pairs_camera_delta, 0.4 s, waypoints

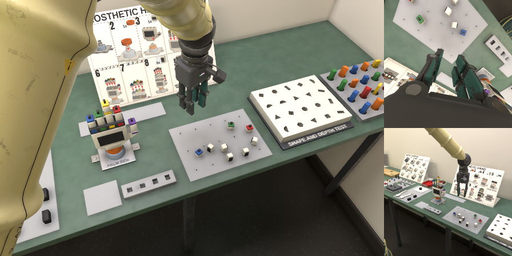R 2 -73 824, -3 63 78, -74 51 -44, 31. Base. Camera 751, 2 -62 -78

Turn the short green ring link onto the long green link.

position x=+86 y=+14 z=+65 rotation rx=-0.6 ry=+21.8 rz=+26.4 | base forward=+0 left=+0 turn_left=+0.0
